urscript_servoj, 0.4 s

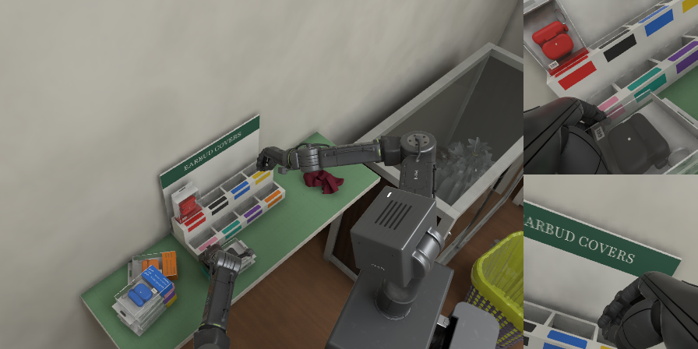R joints 63 83 -77 112 31 -39 93, 552 -393 1076, 40 24 -89, 85 -47 25, 0, tips 9 39 102, 18 42 103, 3 48 105, -11 47 102, -23 49 92. L joints 56 6 -82 74 34 -50 59, 532 -134 907, -9 -23 -97, -92 38 0, 81, tips 13 10 103, 18 -87 104, 3 -84 105, -10 -84 102, -23 -88 86. Torso joints 833. Base. Camera 93 479 2207, 30 -57 -76, -87 -49 3
servoj([1.0913, 1.4504, -1.3411, 1.9524, 0.5472, -0.6851, 1.6161]) # right
rq_move(255) # right
set_thumb([0.009, 0.039, 0.102]) # right
set_index([0.018, 0.042, 0.103]) # right
set_middle([0.003, 0.048, 0.105]) # right
set_ring([-0.011, 0.047, 0.102]) # right
set_little([-0.023, 0.049, 0.092]) # right
servoj([0.9743, 0.1008, -1.4366, 1.2833, 0.5991, -0.8665, 1.0230]) # left
rq_move(0) # left
set_thumb([0.013, 0.010, 0.103]) # left
set_index([0.018, -0.087, 0.104]) # left
set_middle([0.003, -0.084, 0.105]) # left
set_ring([-0.010, -0.084, 0.102]) # left
set_little([-0.023, -0.088, 0.086]) # left
set_torso([0.833])
set_base([0.000, 0.000, 0.0000])

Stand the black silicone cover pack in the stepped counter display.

servoj([1.2661, 1.3010, -1.3181, 1.9264, 0.8837, -0.8785, 1.7035]) # right
rq_move(201) # right
set_thumb([0.012, 0.022, 0.104]) # right
set_index([0.018, 0.056, 0.105]) # right
set_middle([0.003, 0.057, 0.105]) # right
set_ring([-0.011, 0.057, 0.102]) # right
set_little([-0.023, 0.059, 0.092]) # right
servoj([0.9894, 0.1617, -1.3972, 1.4739, 0.4455, -0.9533, 1.2226]) # left
rq_move(37) # left
set_thumb([0.012, -0.009, 0.105]) # left
set_index([0.017, -0.079, 0.106]) # left
set_middle([0.003, -0.073, 0.105]) # left
set_ring([-0.010, -0.078, 0.103]) # left
set_little([-0.024, -0.087, 0.086]) # left
